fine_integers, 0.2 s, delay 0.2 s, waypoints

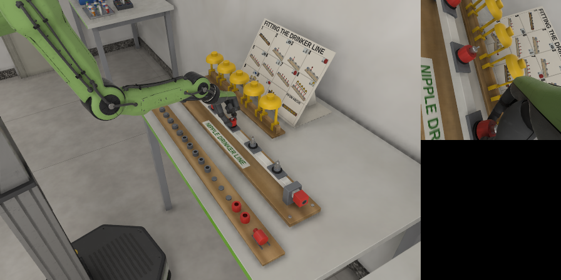R 563 -219 98, 16 -38 -91, 91 40 0, 11, tips 15 29 124, 15 65 125, 7 44 66, -10 41 57. Base. Camera -48 -939 786, 45 63 -63, 78 -62 -7
56294,-21906,9843,15113,23220,-3256,1079,1469,2878,12382,1489,6521,12524,688,4393,6566,-1008,4150,5731,0,0,0

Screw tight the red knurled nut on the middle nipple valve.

56296,-21892,9866,18455,22793,-2336,0,1705,4600,11881,1800,4602,11909,686,4391,6327,-1009,4280,5602,-3,0,-3
